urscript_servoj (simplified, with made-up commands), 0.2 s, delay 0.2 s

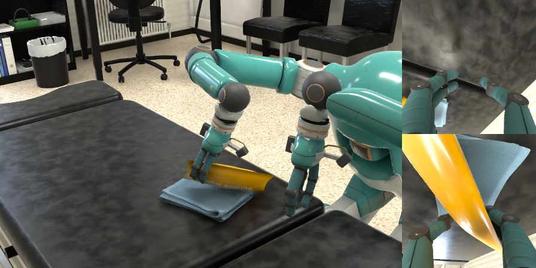R joints 141 66 -84 111 87 -104 45, 568 -192 77, 19 -33 -92, 88 47 1, 34, tips 0 -31 146, 12 18 146, -12 23 146. L joints 136 69 -64 105 -84 99 93, 579 143 150, 20 -4 -98, 89 43 16, 39, tips 0 29 146, 12 -27 147, -12 -27 147. Torso joints 125. Camera 1220 749 693, -52 -75 -40, -81 58 -4
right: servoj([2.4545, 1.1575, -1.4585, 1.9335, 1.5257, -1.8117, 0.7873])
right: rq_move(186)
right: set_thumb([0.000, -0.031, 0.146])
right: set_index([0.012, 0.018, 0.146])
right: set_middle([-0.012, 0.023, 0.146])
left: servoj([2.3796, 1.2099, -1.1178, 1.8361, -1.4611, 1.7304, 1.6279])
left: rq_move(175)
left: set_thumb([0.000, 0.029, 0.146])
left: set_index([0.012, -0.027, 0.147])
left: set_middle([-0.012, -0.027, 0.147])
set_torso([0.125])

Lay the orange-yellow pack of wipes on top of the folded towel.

right: servoj([2.4525, 1.1668, -1.4566, 1.9151, 1.5320, -1.8205, 0.7947])
right: rq_move(215)
right: set_thumb([0.000, -0.019, 0.143])
right: set_index([0.012, 0.004, 0.141])
right: set_middle([-0.012, 0.020, 0.145])
left: rq_move(174)
left: set_index([0.012, -0.028, 0.147])
left: set_middle([-0.012, -0.028, 0.147])
